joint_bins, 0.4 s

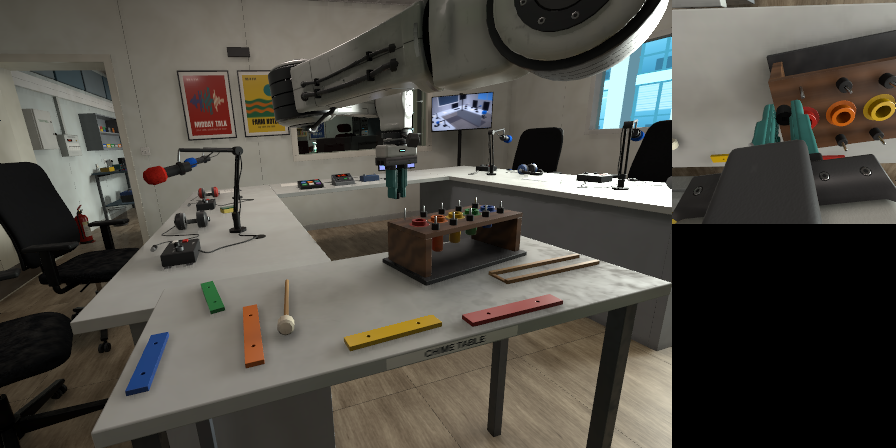R joints -11 86 88 82 -86 -92 -59, 781 -286 198, 0 1 -100, -22 -98 -1, 17. Torso joints 438. Base. Camera 218 346 340, 77 -59 -25, -62 -78 -6

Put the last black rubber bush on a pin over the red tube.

137 123 130 123 133 131 124 0 128 128 128 128
